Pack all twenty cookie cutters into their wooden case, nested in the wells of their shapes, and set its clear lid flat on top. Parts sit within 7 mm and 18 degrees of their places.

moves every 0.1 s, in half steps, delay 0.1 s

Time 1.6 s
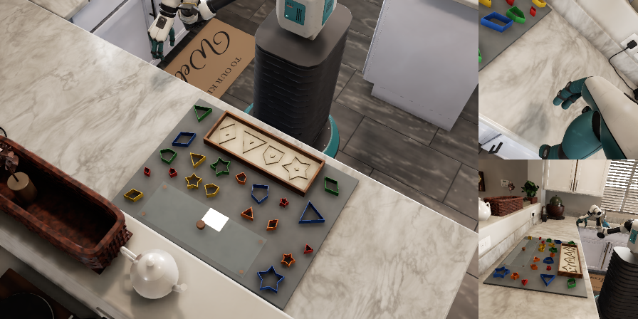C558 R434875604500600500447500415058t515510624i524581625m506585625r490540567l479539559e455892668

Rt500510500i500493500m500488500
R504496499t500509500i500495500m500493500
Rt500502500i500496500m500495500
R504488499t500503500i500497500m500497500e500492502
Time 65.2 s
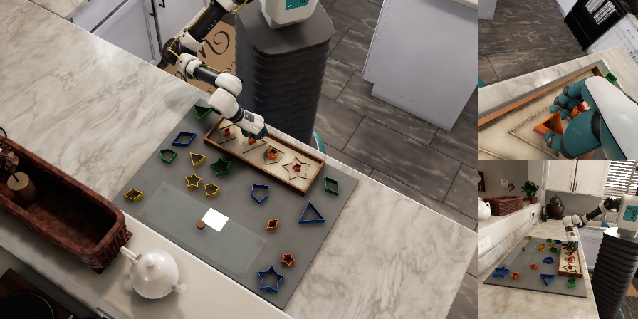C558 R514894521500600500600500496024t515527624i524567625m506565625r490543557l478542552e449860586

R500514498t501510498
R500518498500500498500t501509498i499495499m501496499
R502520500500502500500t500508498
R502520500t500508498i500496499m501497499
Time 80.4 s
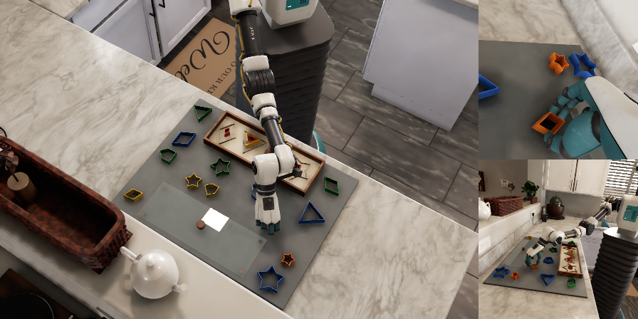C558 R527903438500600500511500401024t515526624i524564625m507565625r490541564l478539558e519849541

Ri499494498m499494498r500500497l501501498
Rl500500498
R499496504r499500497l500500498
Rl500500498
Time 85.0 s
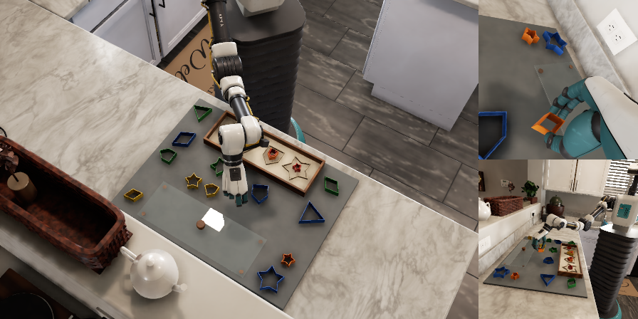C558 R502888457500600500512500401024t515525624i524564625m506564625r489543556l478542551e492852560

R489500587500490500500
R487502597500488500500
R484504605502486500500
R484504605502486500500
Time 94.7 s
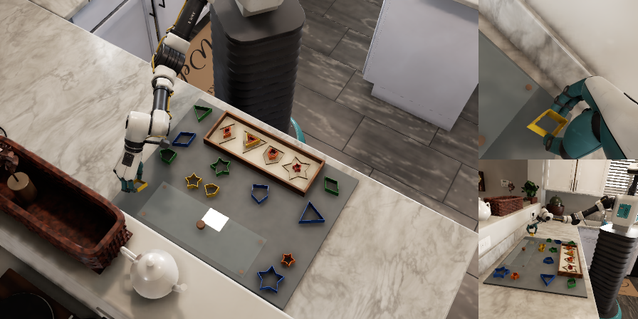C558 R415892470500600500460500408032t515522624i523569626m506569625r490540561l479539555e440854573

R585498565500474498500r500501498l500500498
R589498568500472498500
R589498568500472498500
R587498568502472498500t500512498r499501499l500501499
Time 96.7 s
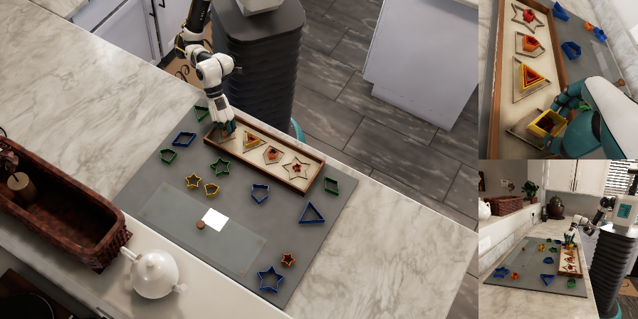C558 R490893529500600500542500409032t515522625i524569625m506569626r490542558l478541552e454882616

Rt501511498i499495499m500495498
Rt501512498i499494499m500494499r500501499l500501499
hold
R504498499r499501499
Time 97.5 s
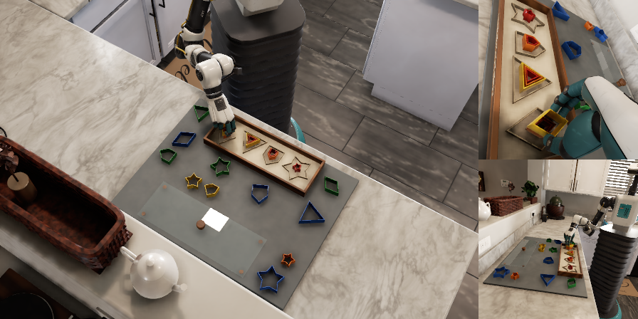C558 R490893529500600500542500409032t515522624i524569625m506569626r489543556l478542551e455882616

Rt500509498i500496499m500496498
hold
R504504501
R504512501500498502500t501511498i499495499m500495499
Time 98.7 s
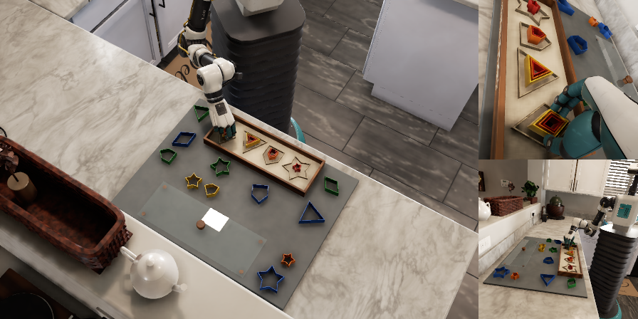C558 R490900529500600500542500409032t514522624i524569626m506569625r489543556l478542551e457883620

hold
Rt501505499i500498499m500498499
R502496500t500499500i500499500m500499500
R502494500t500498500i500502500m500502500
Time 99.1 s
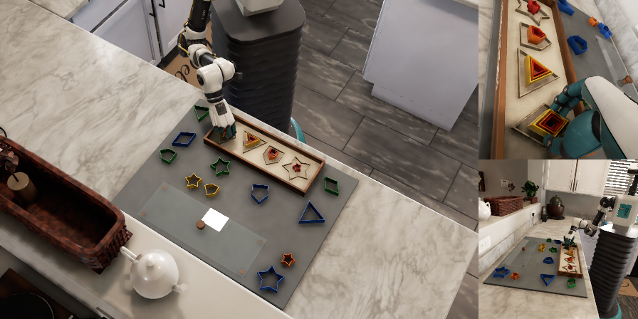C558 R491900529500600500542500409032t515522624i524569625m506569625r489543556l478542551e457883620

Rt500496500i500504500m500504500
R502484500t500494500i500509500m500508500r500499502l500500501
R502468500t500496500i499507500m500506500r500498506l500500503
R504456501t500499500i499504500r500499504l500499504
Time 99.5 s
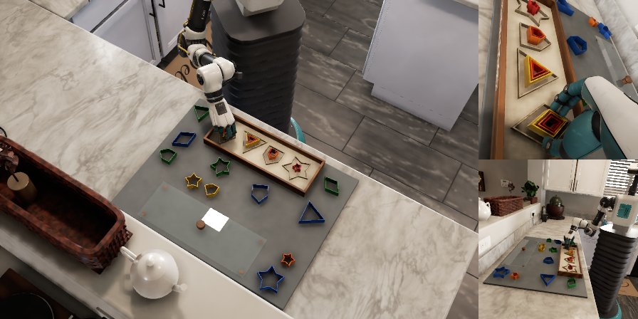C558 R490899529500600500542500409038t515519624i524572625m506572625r489543556l478542551e457883619

R504454501r501497504l501498506
R504464501r501498504l501498504
R502480498
R502494500502500500500r500500502l500500501
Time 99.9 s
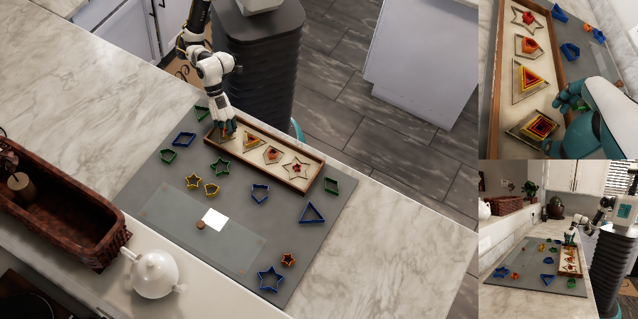C558 R491891529500600499542500409046t515517624i524577625m506577625r490540563l478540557e456882615

Rr500501502l500500501
hold
Rl501500501
B504503500
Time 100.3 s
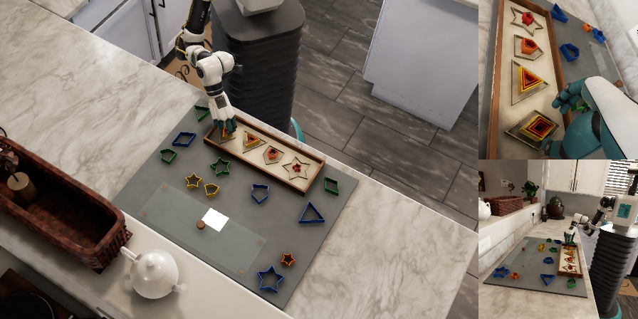C558 R490890529500600500542500409046t515517624i524577625m506577625r490540566l478539559e456882614

B510509500
B517516500
B525522500
B532528500
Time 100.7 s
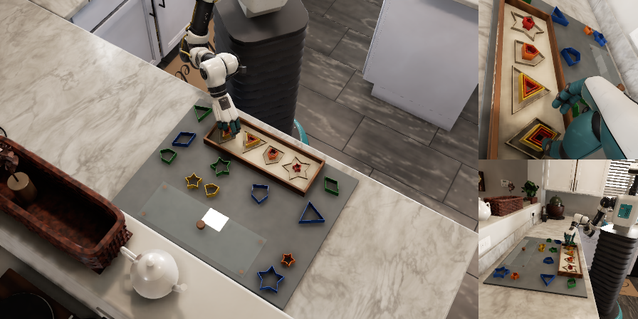C558 R496890526500600500542500409046t515517624i524577625m506577625r491540566l479540559e461882612

B537533499
B541537499
B546541500
B550544500
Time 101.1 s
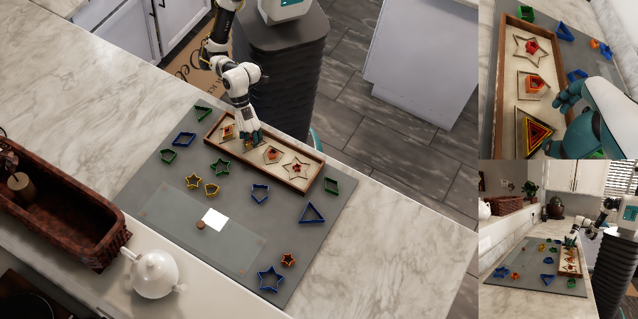C558 R515890515500600500542500409046t515517624i524577625m506577625r491540566l479540559e479882602

B550545499
R502498498 B552546499
B552546500
B550544500
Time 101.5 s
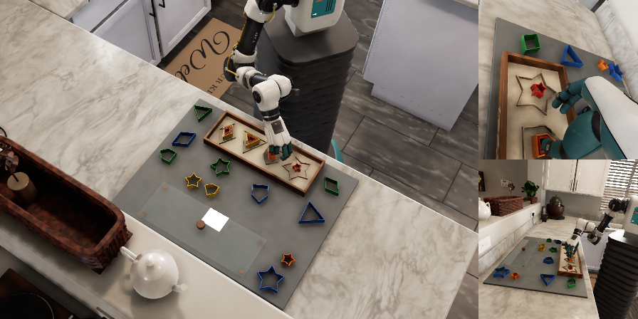C558 R537890503500600500542500409046t515517624i524577625m506577625r491540566l479540559e503882588

B548543499
B544539499
B539535500
B534531500
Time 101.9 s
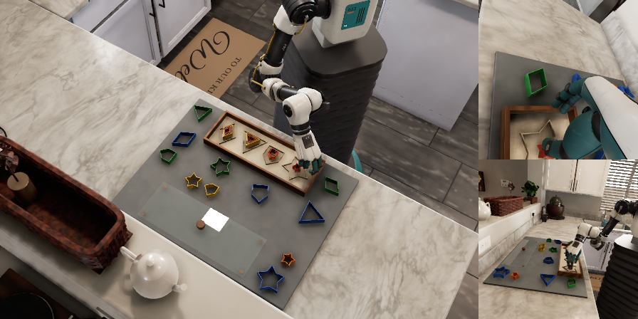C558 R563890487499600500542501409046t515517624i524577625m506577625r491540566l479540559e525882574

B527524500
B522519500
B514512500
B506506500
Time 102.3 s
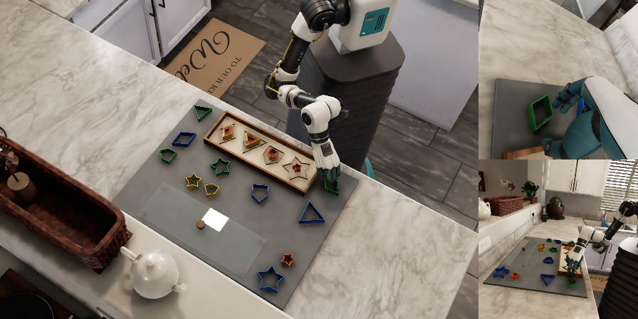C558 R576890480499600500542501409046t515517624i524577625m506577625r491540566l479540559e539882566

hold
hold
hold
hold
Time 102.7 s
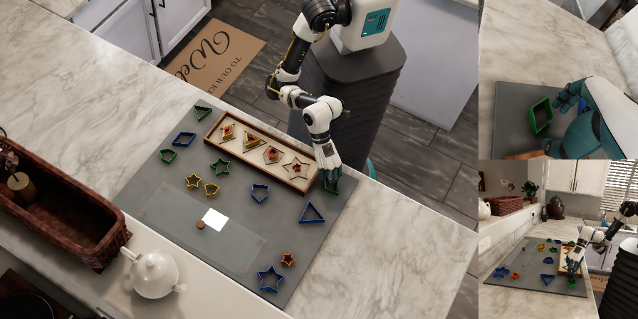C558 R576890480500600500542500409046t515517624i524577625m506577625r491540566l479540559e541882565

hold
R498498488500502500500t501502500i500499500m500499500
R488498474500504500500t501507499i500497499m500497499r500500499l500500499
R477500452500506500500t500503500i500499500m500498500r499500500l500499500
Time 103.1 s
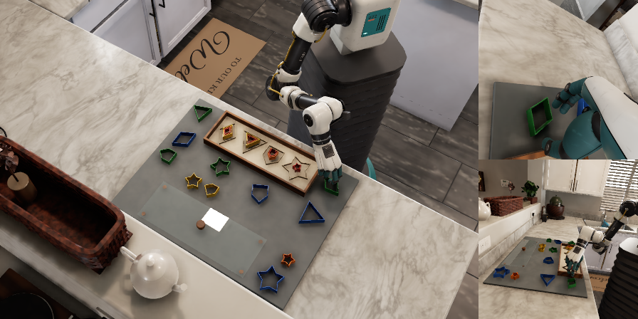C558 R576890478500600500541500409044t515518624i524577625m506577625r491540566l479540559e541882565

R467500434500508500500t500506499i500497499m500496499r500500499l500500499
R460500417498512500500t500497500i500500501m500501500r500500501l500500501
R455500406498514502500m500501500
R454502402500514502500t500496501
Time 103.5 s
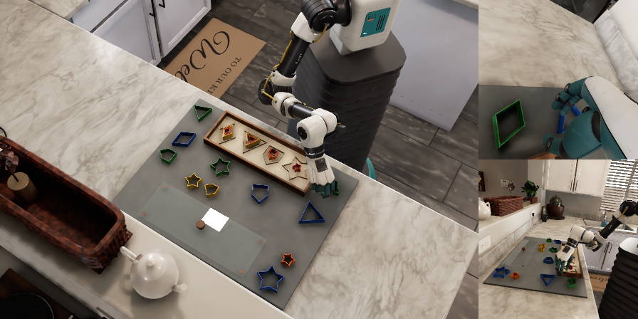C558 R570891466500600500536500407037t515522624i523575625m506573625r490540565l479539559e535877555

R454500404500514500500
R452500404498514500500
R450500401498514502500
R452500404498514502500
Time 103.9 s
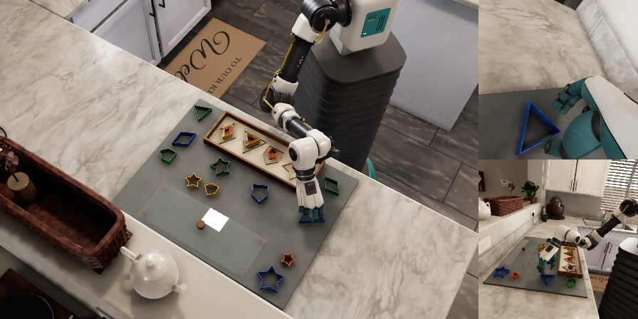C558 R560892446500600501527501404042t515518625i524575626m506575625r490540566l479539560e536872541

R452500404498514502500
R452500404498514502500
R454500404498514502500
R459502413498514502500
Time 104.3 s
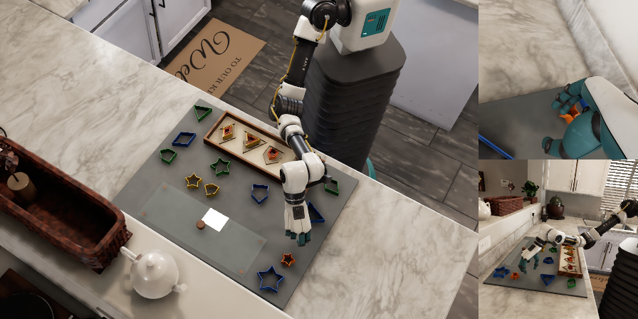C558 R548892423500600501516501401042t515518625i524575626m506575625r490540566l479539560e542864526

R465506426498512502500
R474518447498508502500
R485528467498504502500
R494522487498502502500
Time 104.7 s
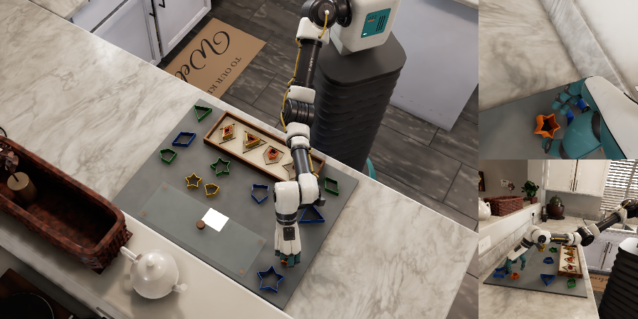C558 R541895409500600501509501400042t515518625i524575626m506575625r490540566l479539560e549852512

hold
hold
hold
hold
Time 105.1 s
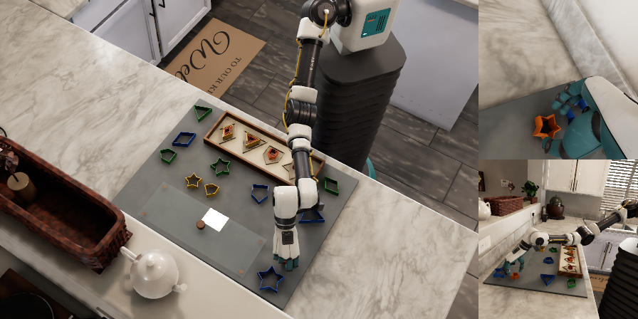C558 R540898407500600500508500400042t515518625i524575626m506575625r490540566l479539560e551850510

hold
hold
R501494504
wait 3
R499508506t500504499i500497499m500499500
R499520508t500508499i500495499m500497500r500500498l500500499
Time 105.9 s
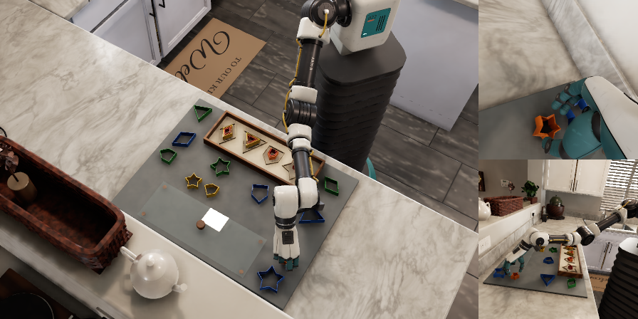C558 R540898407500600500508500400042t515518625i524575626m506575625r490540566l479539560e551850510

R499522508t500503500i500498500m500499500r500500499l500499500
R501512504t500505500i500498500m500498500r500500499l500500499
Rt500499500i500499500r500500501l500500501
Rt500505499i500497499m500497499r500500499l500500499
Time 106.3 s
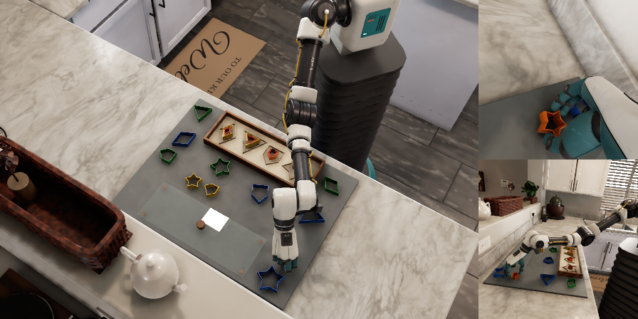C558 R540902408500600500508500400033t515524624i524572625m506573625r490540565l479539559e551851510

Rt500498500i501500500m500499500r500500501l500500501
Ri500501500
hold
Rt500503500i500496500m500496500
Ri500496500
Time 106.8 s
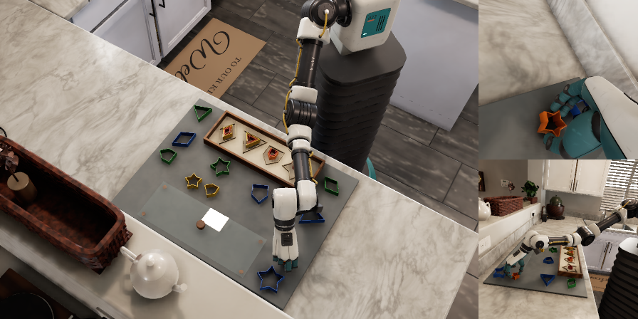C558 R540902408500600500508500400033t515523624i524571625m506572625r490540566l478539560e551851510

R501498504i500496500m500496500
R501496504t500501500i500501500m500501500
Rt500505499i499499499m500499499r500500498l501500498
Rt501509498i499497499m500497499r500500497l501500497
R501490504t501510498i499495499m500495499
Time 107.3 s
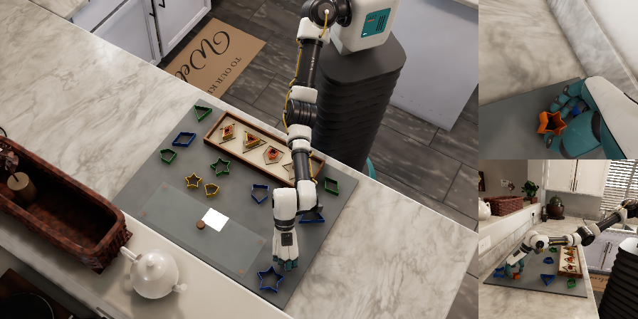C558 R540902408500600500508500400028t515526624i524569625m506569625r490540566l479539560e551851510

R501468504i500495499m500495499r500500497l501500497
R501448506500502500500i500494499r500500497
R502442514500504500500m500495498l501500498
R505452531500506500500t500509498i499494499r500500497l500500498
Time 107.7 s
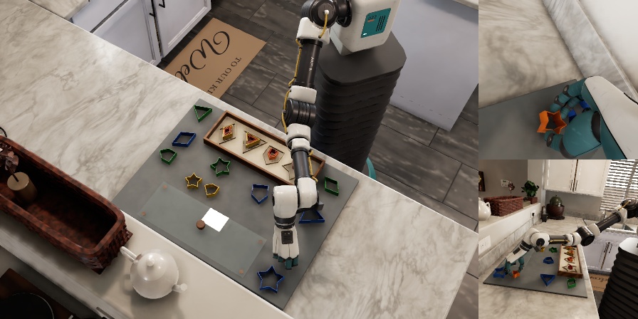C558 R540898408500600500507500400025t515528624i524568625m506568625r491540562l479539556e550851511

R510472552500510500500l500500498
R513488573500514500500
R515496589500518500500r499501497l500501498
R517496600500520498500
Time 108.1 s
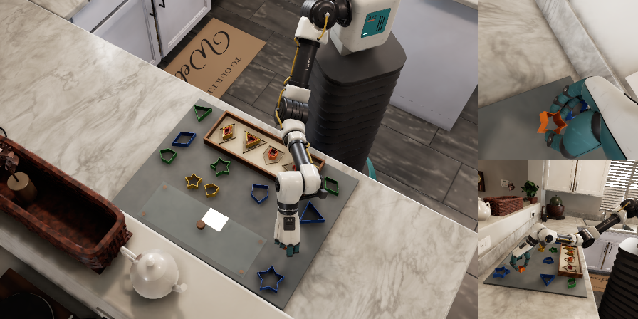C558 R541892417499600500500500400025t515528624i524567625m506567624r491540559l479539554e544860520

R517496602500520498500
R517498602502520500500r500501499l500501499
R517498602502522500500
R519498604502522498500
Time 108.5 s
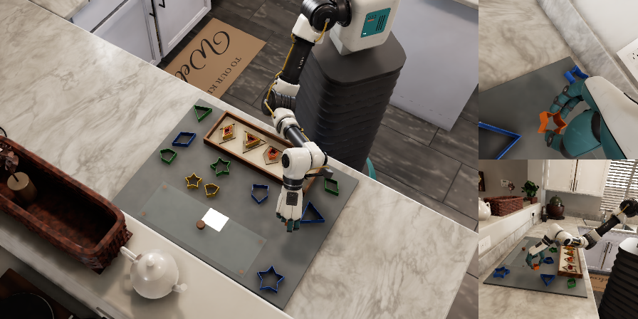C558 R544891437499600499486499401025t515528624i524567625m506567624r490541557l479541552e536870537

R519498602502520498500m500496499r500501499l500501499
R517498600502520500500
R517498602502522500500
R519498602502522500500
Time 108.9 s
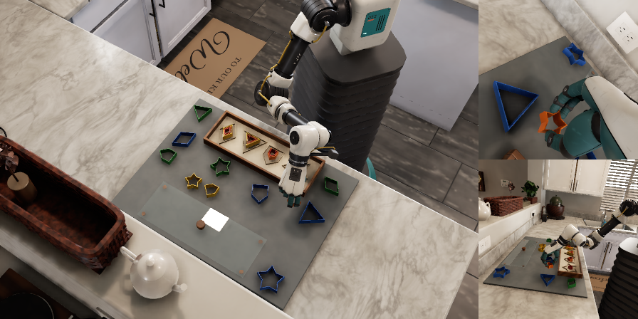C558 R547891458500600499471499404025t515528624i524567625m506567625r490542556l478542551e531874553

R519500602502522500500
R520500598502520500500
R517500590502518500500
R515502577502516500500
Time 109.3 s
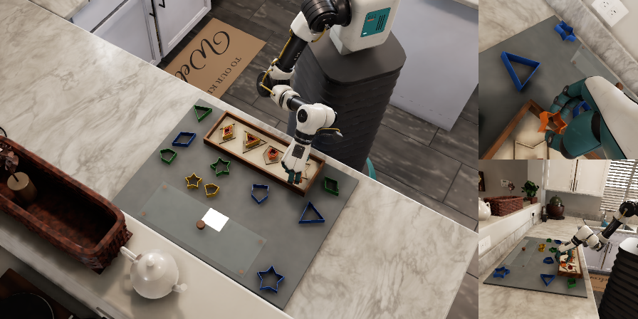C558 R550891477500600499458499409025t515528624i524567625m506567625r490542556l478542551e535880568

R512508556502512500500
R509512534502508500500
R506508515
hold
